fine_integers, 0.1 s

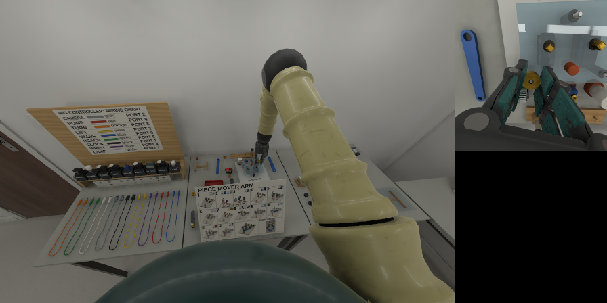R 808 -285 72, 0 1 -100, 24 97 0, 21. Base. Head -5 45. Camera 131 -8 854, 70 -6 -71, -9 -100 0
80750,-28471,7163,-3754,-31161,-80,2127,0,0,0,-887,7852

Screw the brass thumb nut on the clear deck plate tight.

80772,-28484,7128,-3762,-31161,-82,3445,8,0,2,-887,7849
